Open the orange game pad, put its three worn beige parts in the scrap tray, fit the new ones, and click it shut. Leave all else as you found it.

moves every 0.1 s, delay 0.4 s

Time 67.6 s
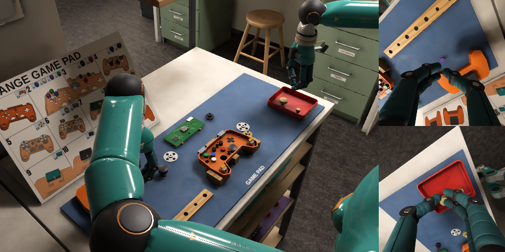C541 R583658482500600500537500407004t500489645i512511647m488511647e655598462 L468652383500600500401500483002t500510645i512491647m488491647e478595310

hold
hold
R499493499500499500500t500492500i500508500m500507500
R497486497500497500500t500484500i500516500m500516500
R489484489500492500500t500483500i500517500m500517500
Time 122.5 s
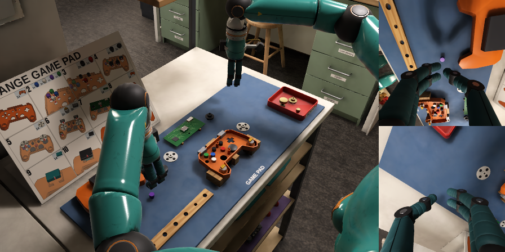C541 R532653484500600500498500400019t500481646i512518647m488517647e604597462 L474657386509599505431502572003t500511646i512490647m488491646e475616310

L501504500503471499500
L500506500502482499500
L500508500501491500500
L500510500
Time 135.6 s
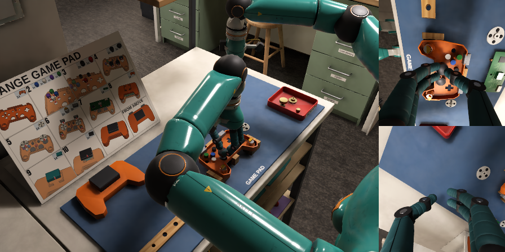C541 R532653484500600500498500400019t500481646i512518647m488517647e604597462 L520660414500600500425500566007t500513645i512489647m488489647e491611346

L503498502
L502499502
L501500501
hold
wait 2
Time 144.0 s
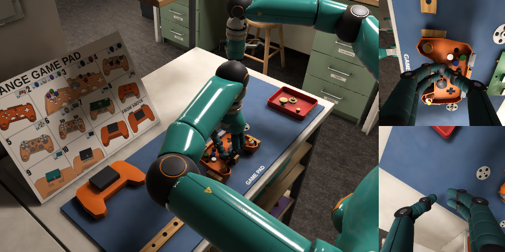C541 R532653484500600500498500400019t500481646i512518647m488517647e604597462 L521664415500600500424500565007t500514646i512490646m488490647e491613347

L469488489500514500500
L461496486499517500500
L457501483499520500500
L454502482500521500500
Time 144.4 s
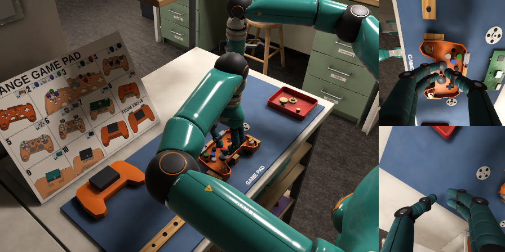C541 R532653484500600500498500400019t500481646i512518647m488517647e604597462 L520657414500600500426500567009t500513645i512488647m488488647e490610346

L452501482500521500500
L454500483499521500500
L458502484499520500500
L466508486499517500500
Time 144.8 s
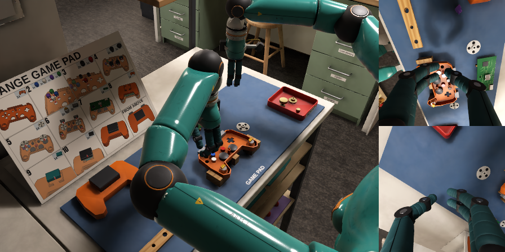C541 R532653484500600500498500400019t500481646i512518647m488517647e604597462 L504654408500600499445500584009t500513646i512488647m488487646e485609337

L475516488500512500500
L487523493500507501500
L496527498
L500522500
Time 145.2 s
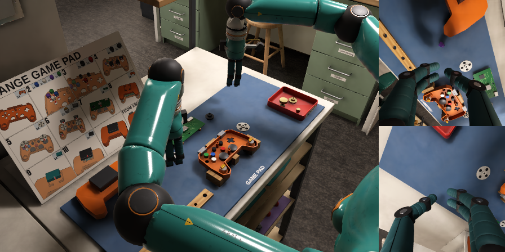C541 R532653484500600500498500400019t500481646i512518647m488517647e604597462 L484655400500600499473501596009t500513646i512488647m488487646e480610328

L500514499
L500506499
hold
L500501500
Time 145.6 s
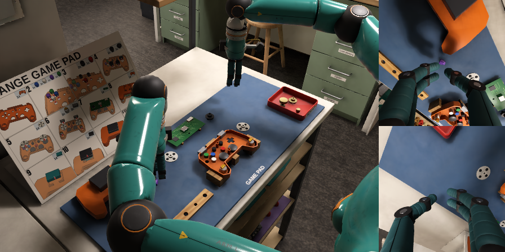C541 R532653484500600500498500400019t500481646i512518647m488517647e604597462 L477664397499600499485501599009t500513646i512488647m488487646e478615324

hold
L500500500
hold
hold
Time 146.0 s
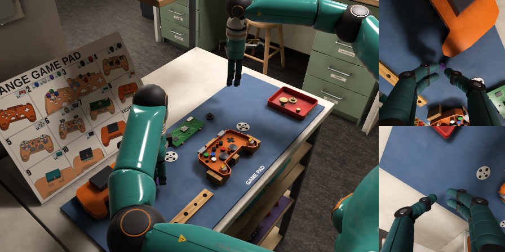C541 R532653484500600500498500400019t500481646i512518647m488517647e604597462 L477667397499600499485501599009t500513646i512488647m488487646e478617323

L501501501500501500500t500504500i500496500m500496500
L501502501500502500500
L501502501500503500500
hold
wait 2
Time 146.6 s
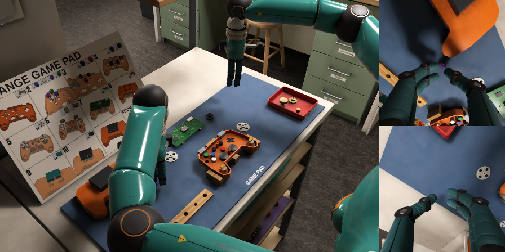C541 R532653484500600500498500400019t500481646i512518647m488517647e604597462 L477668397499600499486501599010t500514646i512487647m488487646e478617323

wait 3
L500502499500498500500
L500504499500497500500
L500506499500498500500
L500507500
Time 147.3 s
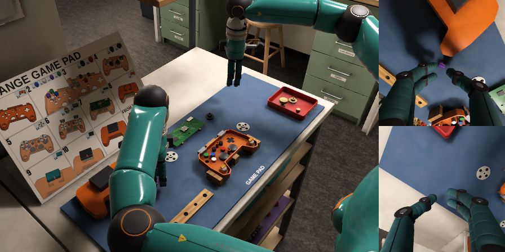C541 R532653484500600500498500400019t500481646i512518647m488517647e604597462 L477668397499600499488501599017t500517646i512484647m488483647e478617324

L500506500
L501505500
hold
hold
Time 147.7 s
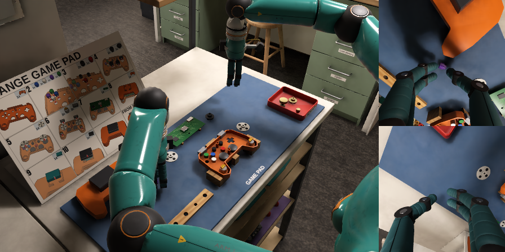C541 R532653484500600500498500400019t500481646i512518647m488517647e604597462 L477670397499600499486501599017t500517646i512484647m488483647e478618323

hold
Lt500496500i500504500m500504500
Lt500497499i500502500m500502500
Lt500496498i500503499m500502499
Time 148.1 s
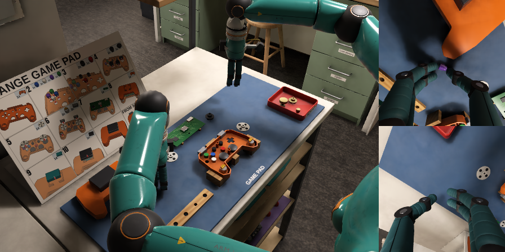C541 R532653484500600500498500400019t500481646i512518647m488517647e604597462 L478672397499600499485501599016t500517646i512484647m488483647e478619323

Lt500495498i500502499m500502499
Li500502499
hold
Lt500498500i500503499
Lt500499500
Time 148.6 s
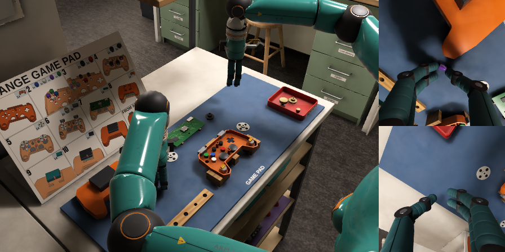C541 R532653484500600500498500400019t500481646i512518647m488517647e604597462 L478672397499600499485501599011t500514645i512486646m488486646e478619323

hold
hold
L501497499500502500500
L502495497500505500500
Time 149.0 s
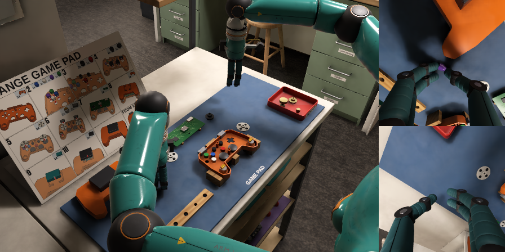C541 R532653484500600500498500400019t500481646i512518647m488517647e604597462 L478672397499600499486501599009t500513645i512486646m488487646e478619323

L506495493500512500500
L510498490500520500500
L509500490500527500500
L506501492500532499500
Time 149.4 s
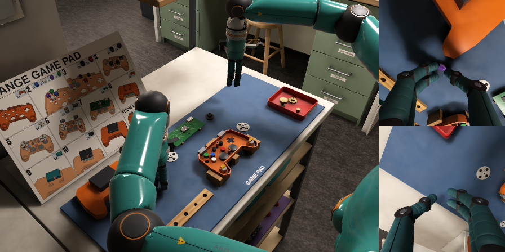C541 R532653484500600500498500400019t500481646i512518647m488517647e604597462 L478671396499600499488501599009t500513645i512486646m488487646e478619323

L505501493500536499500
L504501493500538500500
L503500493500539500500e499496494
L502500494500539500500
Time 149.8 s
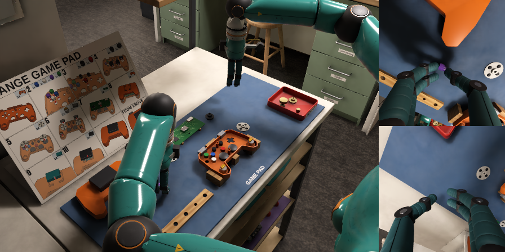C541 R532653484500600500498500400019t500481646i512518647m488517647e604597462 L481670393499600499521501598009t500513645i512486646m488487646e477618319

L500499496500539500500
L500501497500540500500
L499500498500540500500
L499500498500539500500
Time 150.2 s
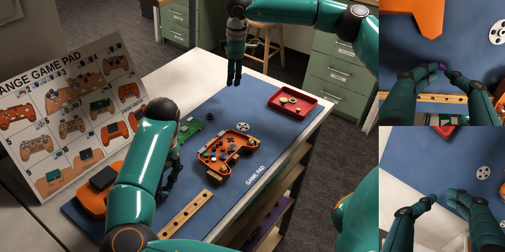C541 R532653484500600500498500400019t500481646i512518647m488517647e604597462 L483670390499600500571501571009t500513645i512486646m488487646e476618316

L499500498500539500500
L499500499500539500500
L499499500500539500500
L499499501500539500500
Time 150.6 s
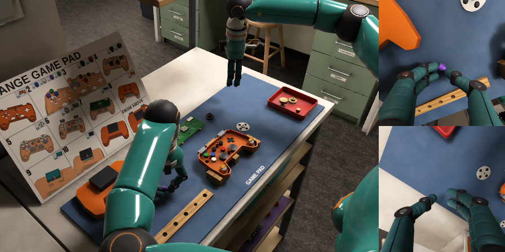C541 R532653484500600500498500400019t500481646i512518647m488517647e603597462 L483670388499600501598501518009t500513645i512486646m488487646e476618314

L499500502500539500500
L499501502500539500500
L498501501500534500500
L498502501500527500500
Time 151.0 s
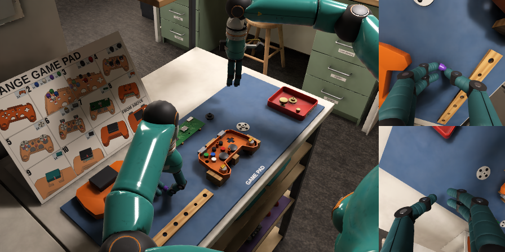C541 R532653484500600500498500400019t500481646i512518647m488517647e604597462 L482670388499600501592501461009t500513645i512486646m488487646e475619313

L499503501500518500500
L500503501500509500500
hold
L501501500500501500500
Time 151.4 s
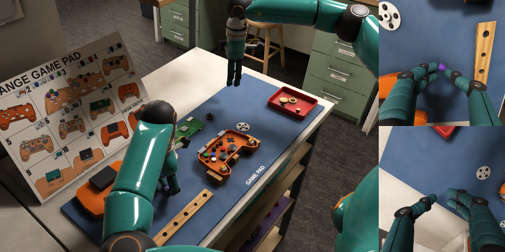C541 R532653484500600500498500400019t500481646i512518647m488517647e604597462 L482671389500600502559501419009t500513645i512486646m488487646e475619314

hold
hold
Li500502500
Lt500499500i500501500
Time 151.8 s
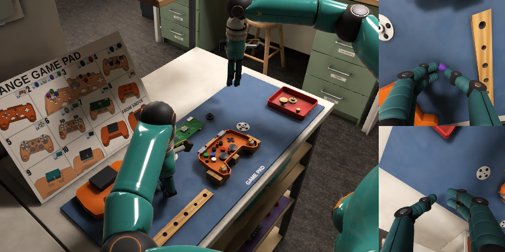C541 R532653484500600500498500400019t500481646i512518647m488517647e604597462 L482671389500600502548501412009t500513645i512486646m488487646e475620314

Lt500501500i500499500m500499500
Lt500502500i500498500m500498500
Lt500502500m500499500
Lm500499500
Lt500502500m500499500
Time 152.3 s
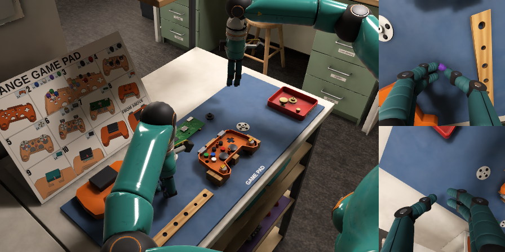C541 R532653484500600500498500400019t500481646i512518647m488517647e604597462 L482672389500600502548501412010t500513645i512486647m488487646e475620314

Lt500502500m500498501
L500499500
L500495499
L500492499t500501500
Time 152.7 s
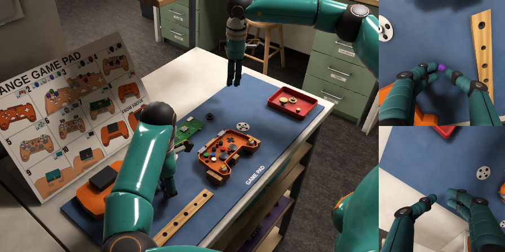C541 R532653484500600500498500400019t500481646i512518647m488517647e604597462 L482672389500600502548501412014t500516645i512484647m488486646e475620314

L500491500500498500500
L500491501500495500500
L501494502500488501500
L502498503500481501500
L503500504500475500500e501496506
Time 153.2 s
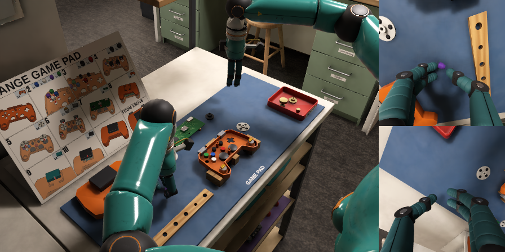C541 R532653484500600500498500400019t500481646i512518647m488517647e604597462 L482669389500600502548501412016t500517645i512484647m488484647e475619314

L503500505499470500500
L503500505499470500500
L503500505500474500500
L502502503500481501500
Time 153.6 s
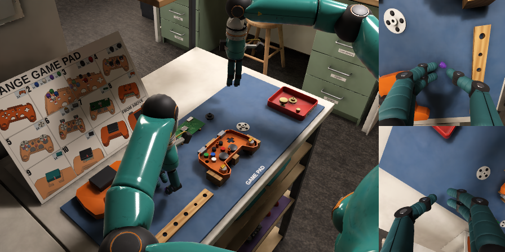C541 R532653484500600500498500400019t500481646i512518647m488517647e604597462 L482667390499600502566502425017t500518645i512484647m488484647e476618315

L501503502500488501500
L501502501500495500500
hold
hold
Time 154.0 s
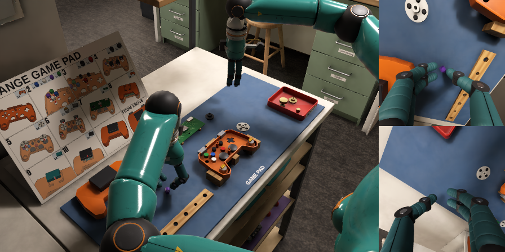C541 R532653484500600500498500400019t500481646i512518647m488517647e604597462 L484667392499600500591501458017t500518645i512484647m488484647e476617318

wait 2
L499502501500498500500
L499504501500496500500
L500507501500497500500
L500509500
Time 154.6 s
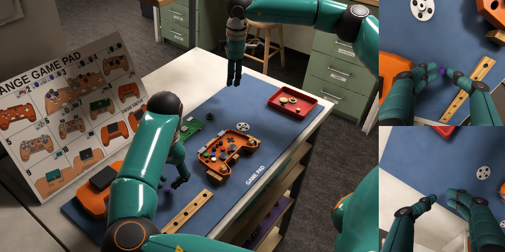C541 R532653484500600500498500400019t500481646i512518647m488517647e604597462 L484668392498600500593502464017t500518645i512484647m488484647e476617318

L500507499
L500504499
hold
hold
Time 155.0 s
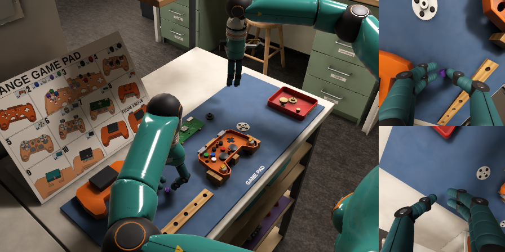C541 R532653484500600500498500400019t500481646i512518647m488517647e604597462 L484670393498600500595502468017t500518645i512484647m488484647e477618319

Lt500497500i500504500m500504500
Lt500496500i500505500m500505500
Li500505500m500505500
Lt500496500i500505500m500505500
Lt500496500i500505500m500505500
Lt500495500i500505500m500505500
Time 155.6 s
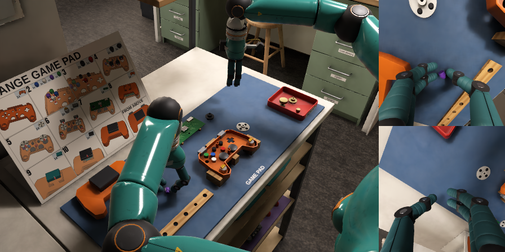C541 R532653484500600500498500400019t500481646i512518647m488517647e604597462 L484672392498600500595502468016t500517645i512484647m488484647e476619318

Lt500501500i500505500m500500499
Lt500497499i500501499m500503499
Lt500495498i500502499m500505498
hold
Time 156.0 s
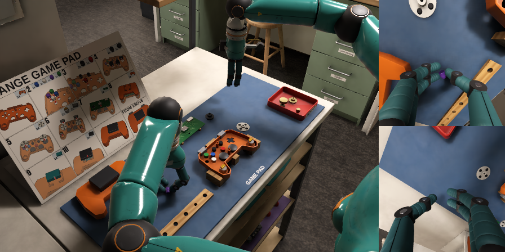C541 R532653484500600500498500400019t500481646i512518647m488517647e604597462 L484672392498600500595502468007t500514646i512490647m488490647e476619318

Li500501499
Lt500495498i500501499m500505498
L500499501
L500498501
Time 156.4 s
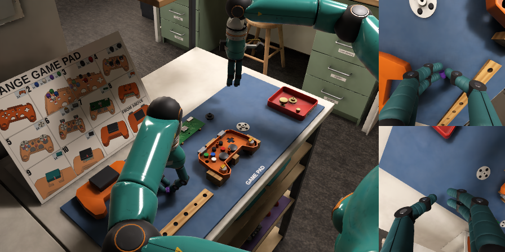C541 R532653484500600500498500400019t500481646i512518647m488517647e604597462 L484672392498600500595502468005t500514646i512494646m488490647e476619318

L500497500
L500496500
hold
L500499500
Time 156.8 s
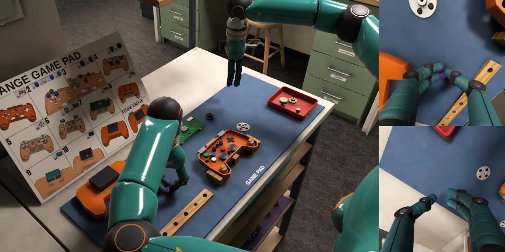C541 R532653484500600500498500400019t500481646i512518647m488517647e604597462 L484672392498600500595502468003t500513645i512495645m488490647e476619318

hold
hold
L500499499503501501500
L500499499506502501500
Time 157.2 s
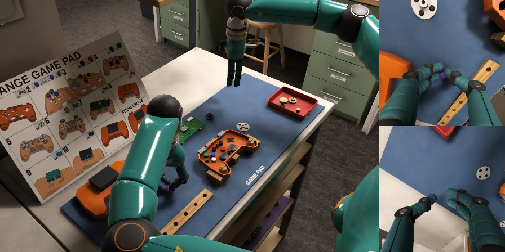C541 R532653484500600500498500400019t500481646i512518647m488517647e604597462 L484670393498600500595502468003t500513645i512495645m488490647e476618318

L499499499511504502500
L498499498515506503500
L499499497517507502500
L499499497517507502500
L499499498517507502500
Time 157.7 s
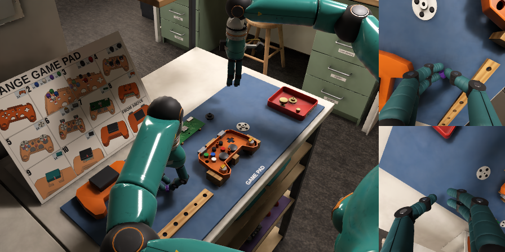C541 R532653484500600500498500400019t500481646i512518647m488517647e604597462 L484670392497600505594504467003t500513645i512495645m488490647e476618316

L499500498517507501500
L498501498518507500500
L498501498518507500500
L498500498517507500500
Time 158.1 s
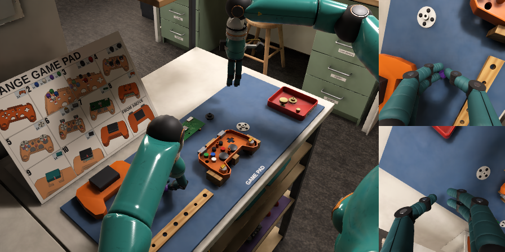C541 R532653484500600500498500400019t500481646i512518647m488517647e604597462 L483669392495596529590516460003t500513645i512495645m488490647e474621302

L498500498517507500500
L498502497518507499500
L498502497518507498500e508505472
L498502498517507498500
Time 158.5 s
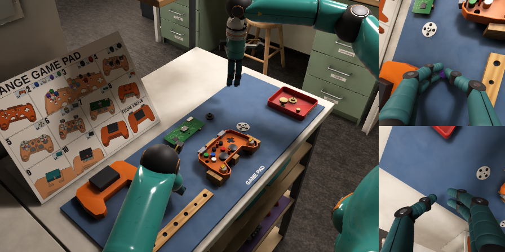C541 R532653484500600500498500400019t500481646i512518647m488517647e604597462 L483669392499585553586528457003t500513645i512495645m488490647e474624287

L498502499517507497500
L498502499518507497500
L497501499517507497500
L498502499515507497500
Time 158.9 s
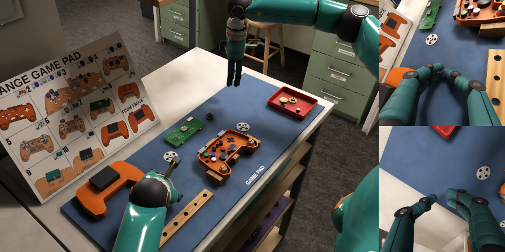C541 R532653484500600500498500400019t500481646i512518647m488517647e604597462 L482669391506568573581539457003t500513645i512495645m488490647e477627274

L498502499513505498500
L499503500508503499500e508530497
L500504500
L501504500e503511500
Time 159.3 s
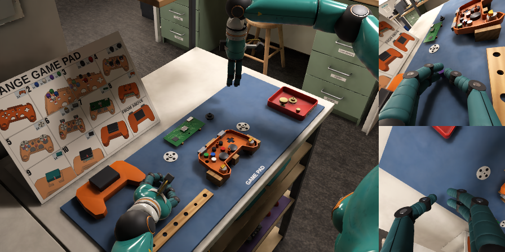C541 R532653484500600500498500400019t500481646i512518647m488517647e604597462 L481669391518547586579546459003t500512645i512495645m488490647e481634267

L500502499e503509499
hold
hold
hold
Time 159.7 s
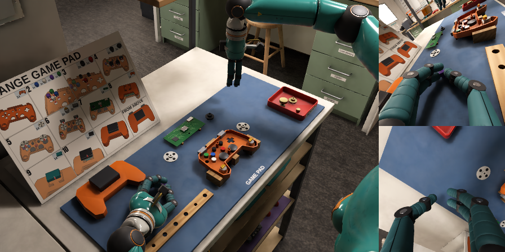C541 R532653484500600500498500400019t500481646i512518647m488517647e604597462 L481670391523536591578549461002t500512645i512495645m488490647e484645265

L500501500t500498499m500503499
Lt500501500m500501500
Lt500502500i500498500m500498500
Lt500503500i500497500m500497500
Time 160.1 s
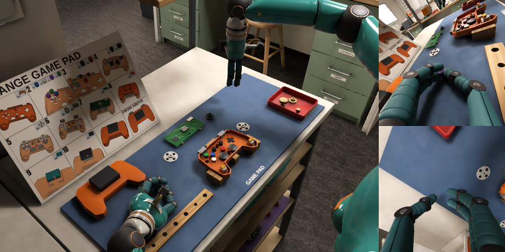C541 R532653484500600500498500400019t500481646i512518647m488517647e604597462 L481671391523536591578549461002t500512645i512495645m488490647e484648265

Lt500504500i500495500m500496500
Lt500504500i500495500m500496500
Lt500503500i500494501m500496500
hold
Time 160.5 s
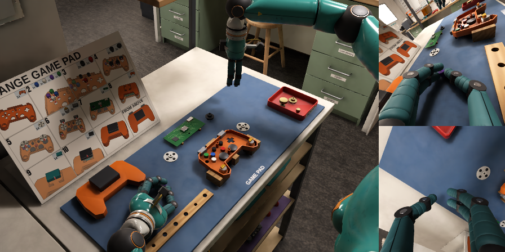C541 R532653484500600500498500400019t500481646i512518647m488517647e604597462 L481671391523536591578549461004t500513645i512495645m488489647e484648265

hold
Lt500502501
Li500499500
Lt500503501
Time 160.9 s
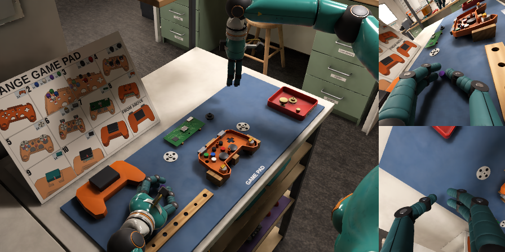C541 R532653484500600500498500400019t500481646i512518647m488517647e604597462 L481671391523536591578549461012t500516645i512490645m488485647e484648265

L500499500
L500496500
L500493500e501502500
L500490500t500499500i500499500e501504501
L500490500i500498501
L501488500499499500500
L501489500495497501500m500500499
